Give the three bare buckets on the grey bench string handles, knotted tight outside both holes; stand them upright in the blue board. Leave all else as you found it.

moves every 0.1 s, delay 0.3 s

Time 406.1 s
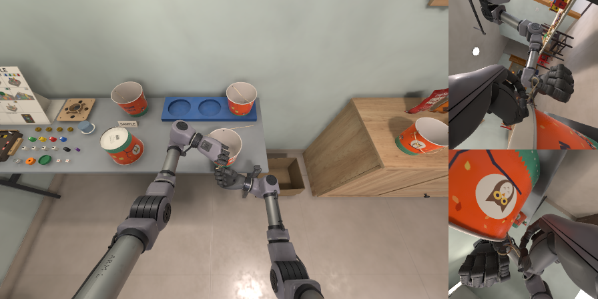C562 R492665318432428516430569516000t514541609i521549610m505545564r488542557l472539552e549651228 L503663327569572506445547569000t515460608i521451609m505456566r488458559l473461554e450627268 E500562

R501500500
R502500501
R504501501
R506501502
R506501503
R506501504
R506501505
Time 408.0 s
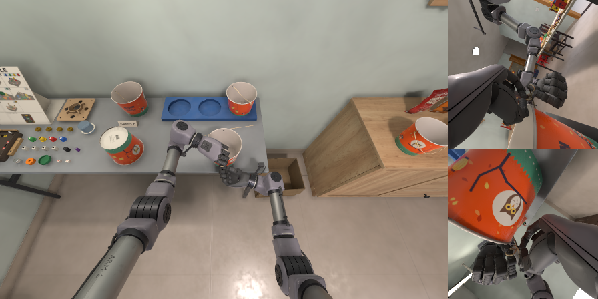C562 R497665321431429515431571515000t514541609i521549610m505545564r488542557l472539552e553651231 L503663327569572506445547569000t515460608i521451609m505456566r488458559l473461554e450627268 E500562

R508499505495485485500
R507499505496486486500 L501499500
R507498504496486487500
R505499503497489490500
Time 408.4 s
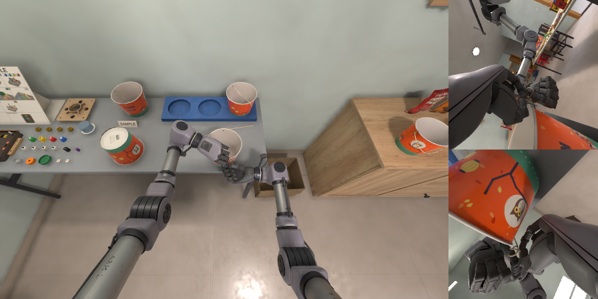C562 R500665322416446504446584497000t514541609i521549610m505545564r488542557l472539552e556648239 L503663327569572506445547569000t515460608i521451609m505456566r488458559l473461554e450627268 E500562

R503499502498493493500
Lt500499499i500500499m500500502r500501501l500500501
Lt500504500i500494500m500500505r500501504l500501504
R500500500 Lt500507501i501489501m500500506r500501506l500501505
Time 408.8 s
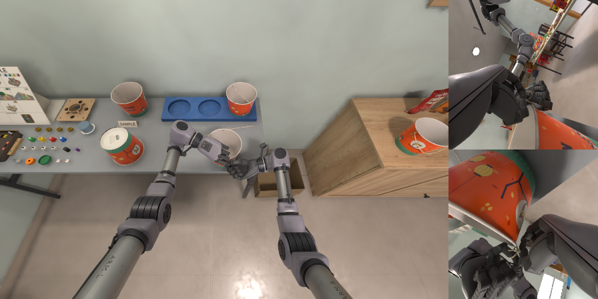C562 R502666323409458493460590486000t514541609i521549610m505545564r488542557l472539552e556645247 L504662327569572506445547569000t515460608i521451609m505456566r488458559l473461554e450627268 E500562

Lt500507500i501490501m500500506r500501506l500501505
Li501493501
Li500498500
hold
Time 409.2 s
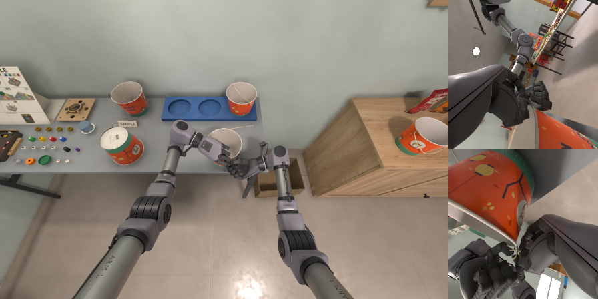C562 R502666323409460491461591485000t514541609i521549610m505545564r488542557l472539552e556644248 L504662327569572506445547569000t515464609i522444609m505457571r489460564l473462558e450627268 E500562

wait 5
L498498500
L496496500
R500499500499501498500 L493493499500497502500
R499499500498502495500 L490491499502493504500
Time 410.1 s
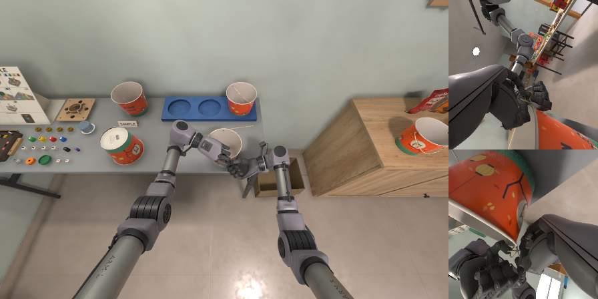C562 R502666323409460491461591486000t514541609i521549610m505545564r488542557l472539552e556644248 L503662327569572506445547569004t515467608i522440610m505457574r489460566l473462560e450627268 E500562

R498497500497503490500 L488491498504485508500
R497496500496504486500 L488492497505479511500
R498495500496505486500 L492493497503474512500
R499495501497505488500 L496494499498472512500t501499500
